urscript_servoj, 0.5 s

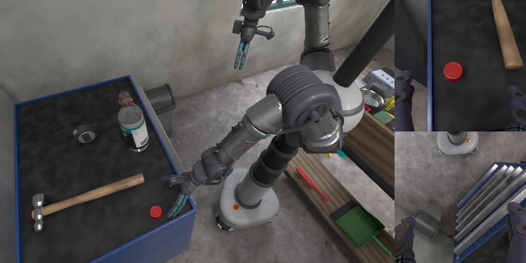R joints 157 -1 53 76 -18 -88 -39, 276 6 280, 0 0 -100, 0 100 0, 83, tips 0 -50 96, 8 49 97, -8 49 97. L joints 149 19 -29 116 1 17 90, 357 414 90, 57 40 -72, 57 -82 0, 83, tips 0 51 96, 8 -49 97, -8 -50 97. Torso joints 398. Camera 258 582 637, 13 -58 -80, -95 -30 6
servoj([2.7350, -0.0138, 0.9174, 1.3330, -0.3124, -1.5430, -0.6855]) # right
rq_move(0) # right
set_thumb([0.000, -0.050, 0.096]) # right
set_index([0.008, 0.049, 0.097]) # right
set_middle([-0.008, 0.049, 0.097]) # right
servoj([2.5947, 0.3391, -0.5014, 2.0295, 0.0122, 0.2931, 1.5627]) # left
rq_move(0) # left
set_thumb([0.000, 0.051, 0.096]) # left
set_index([0.008, -0.049, 0.097]) # left
set_middle([-0.008, -0.050, 0.097]) # left
set_torso([0.398])

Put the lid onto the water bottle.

servoj([2.5093, 0.3112, -0.4870, 2.0027, 0.0874, 0.3302, 1.6011]) # left
rq_move(62) # left
set_thumb([0.000, 0.036, 0.096]) # left
set_index([0.008, -0.035, 0.096]) # left
set_middle([-0.008, -0.036, 0.096]) # left
